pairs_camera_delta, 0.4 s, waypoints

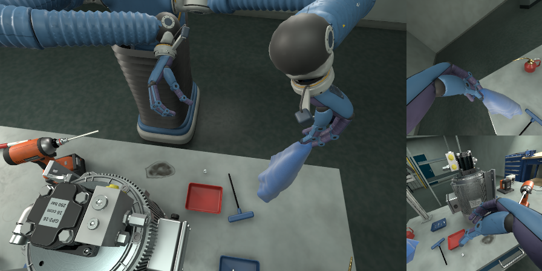R -69 -87 645, 52 82 22, -76 57 -31, 50, tips 15 9 144, 23 74 142, 6 74 142, -10 75 137. L 236 11 484, -4 62 79, -100 -3 -2, 0, tips 12 -37 143, 22 -47 143, 6 -48 145, -10 -42 138. Camera 837, 1 -47 -88

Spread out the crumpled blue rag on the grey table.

R: position x=+1 y=+1 z=+1 grip=-1 thumb thumb_x=+0 thumb_y=+0 thumb_z=+0 index index_x=+0 index_y=+0 index_z=+0 middle middle_x=+0 middle_y=+0 middle_z=+0 ring ring_x=+0 ring_y=+0 ring_z=+0 | L: position x=+0 y=+0 z=+0 rotation rx=+0.2 ry=+0.0 rz=+0.1 thumb thumb_x=+5 thumb_y=-31 thumb_z=-6 index index_x=-3 index_y=+17 index_z=-9 middle middle_x=-1 middle_y=+15 middle_z=-8 ring ring_x=+0 ring_y=-1 ring_z=+0
